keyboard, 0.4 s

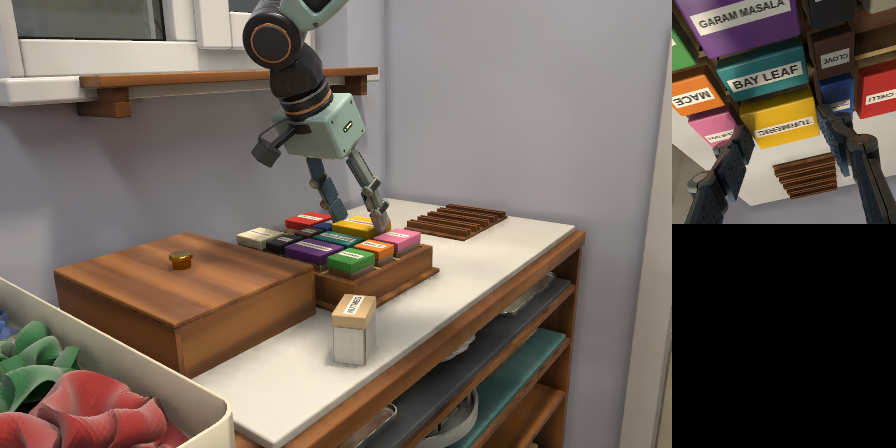R 25 201 766, 32 87 38, -77 0 64, 64. Camera 1080, -1 27 96, 100 3 0

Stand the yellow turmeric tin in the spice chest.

> f1 z15
